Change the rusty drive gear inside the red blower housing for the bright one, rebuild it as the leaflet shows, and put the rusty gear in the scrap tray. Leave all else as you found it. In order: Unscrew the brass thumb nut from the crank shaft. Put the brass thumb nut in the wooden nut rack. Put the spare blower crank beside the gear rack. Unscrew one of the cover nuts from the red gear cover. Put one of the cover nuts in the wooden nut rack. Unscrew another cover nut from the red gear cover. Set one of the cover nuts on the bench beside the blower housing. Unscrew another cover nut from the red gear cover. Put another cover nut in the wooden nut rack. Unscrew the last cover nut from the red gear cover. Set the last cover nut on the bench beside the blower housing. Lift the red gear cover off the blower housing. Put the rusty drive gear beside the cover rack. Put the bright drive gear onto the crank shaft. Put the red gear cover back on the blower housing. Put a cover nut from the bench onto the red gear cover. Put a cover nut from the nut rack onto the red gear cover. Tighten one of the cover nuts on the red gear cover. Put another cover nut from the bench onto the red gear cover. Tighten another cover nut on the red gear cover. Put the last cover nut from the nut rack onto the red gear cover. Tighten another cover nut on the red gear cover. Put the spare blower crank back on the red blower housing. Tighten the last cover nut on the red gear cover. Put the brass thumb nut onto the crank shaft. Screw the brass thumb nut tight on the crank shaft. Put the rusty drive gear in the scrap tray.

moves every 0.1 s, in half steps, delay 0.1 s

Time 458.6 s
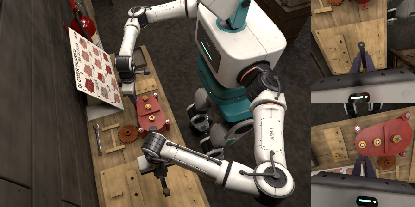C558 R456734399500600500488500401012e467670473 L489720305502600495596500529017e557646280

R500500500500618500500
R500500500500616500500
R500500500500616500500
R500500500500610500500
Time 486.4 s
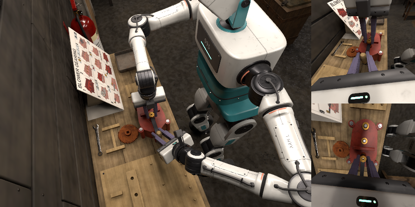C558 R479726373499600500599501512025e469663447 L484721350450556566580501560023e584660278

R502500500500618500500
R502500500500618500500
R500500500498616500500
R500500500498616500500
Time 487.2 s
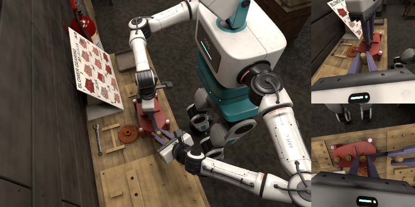C558 R479726373500600500492500400025e470666447 L484721350450556566580501560023e584660278

R500498500500616500500
R500498500500616500500
R502498500500610500500
R500498500500568500500
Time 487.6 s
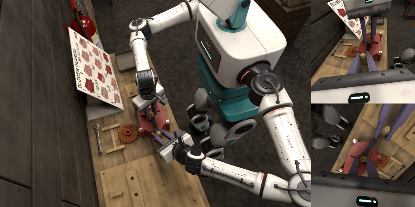C558 R479726373500600500418500443025e470668447 L484721350450556566580501560023e584660278

R500498500500524500500
hold
hold
hold
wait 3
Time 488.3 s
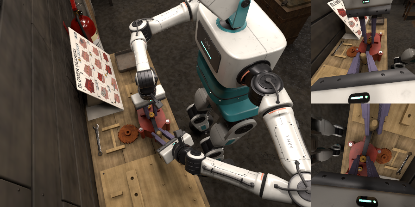C558 R479726373500600500408500460025e470669447 L484721350450556566580501560023e584660278

hold
R500498500500500500514
R500498500500500500510
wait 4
R502500500500474500500
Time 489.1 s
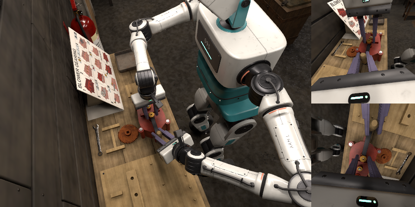C558 R479726373500600500408500460035e470668447 L484721350450556566580501560023e584660278

R500500500500426500500
R500500500500394500500
R500500500500386500500
R500500500500384500500
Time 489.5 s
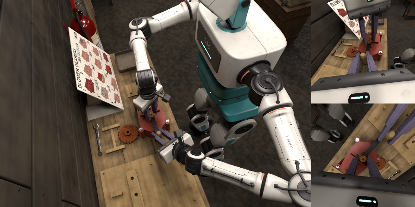C558 R479726373500600500445500416035e470667447 L484721350450556566580501560023e584660278

R500500500500382500500
R500500500500382500500
R500500500500384500500
R500500500500384500500
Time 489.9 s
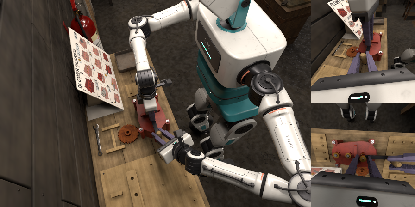C558 R479726373500600500530500405035e470665447 L484721350450556566580501560023e584660278

R500500500500384500500
R500500500500382500500
R500500500500382500500
R500500500500384500500
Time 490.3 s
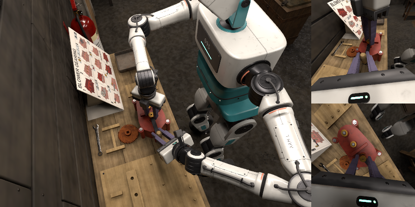C558 R479726373500600500593500463035e469663447 L484721350450556566580501560023e584660278

R500500500500384500500
R500500500500384500500
R500500500500384500500
R500500500500382500500
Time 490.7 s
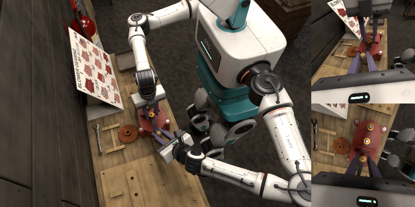C558 R479726373500600500588500548035e469661447 L484721350450556566580501560023e584660278

R500500500500382500500
R500500500500384500500
R500500500502384500500
R500500502502384500500
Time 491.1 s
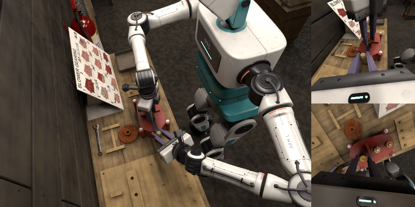C558 R479726373500600500518500598035e469660448 L484721350450556566580501560023e584660278

R500500500500382500500
R500500500500382500500
R500500500500384500500
R500498500500384500500
